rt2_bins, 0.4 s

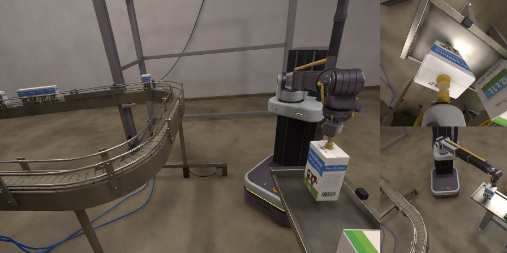R 763 447 1058, 0 0 -100, 0 100 0, 0. Camera 1380 593 1405, -55 -72 -43, -76 64 -10

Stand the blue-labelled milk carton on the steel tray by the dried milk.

0 127 130 113 128 128 128 255
